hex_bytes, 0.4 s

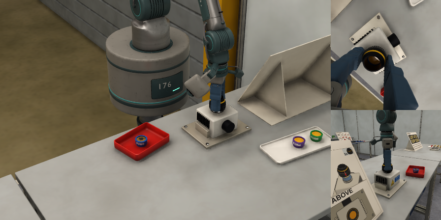R 157 969 1522, 0 100 0, -31 0 -95, 54. Base. Camera 1082, -1 54 84, 100 1 0

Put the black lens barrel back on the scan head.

7A27E88018007FFB7B824800800800
